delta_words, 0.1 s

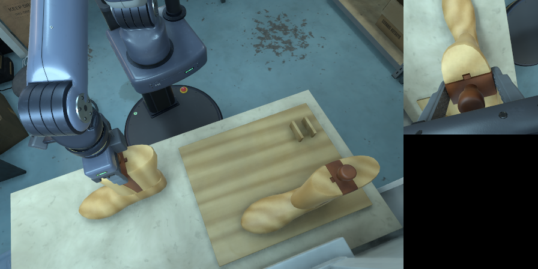R -211 498 178, 0 100 0, -34 0 94, 63. Base. Camera 708, -6 90 44, 100 7 0

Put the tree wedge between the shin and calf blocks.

R down 4 close 10 B500500500
